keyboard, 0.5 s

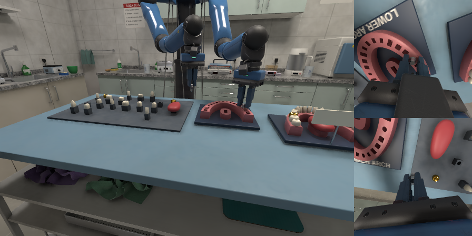R 65 136 727, 0 100 0, -99 0 -15, 11. L 256 188 598, 0 100 0, 69 0 -73, 21. Base. Camera 1151, 0 38 92, 100 0 0

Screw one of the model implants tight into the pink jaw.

R> x11 L> a1 q1 x21
